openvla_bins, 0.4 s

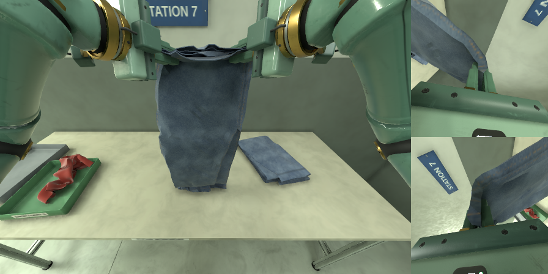R 68 -182 303, -48 -26 84, 1 96 29, 9. L -73 -176 300, 46 -26 85, 0 -96 -29, 8. Base. Head 0 37. Camera 1470, 0 -80 -60

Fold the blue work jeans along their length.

128 129 129 128 128 128 11 128 128 128 128 128 128 15 128 128 128 128 128
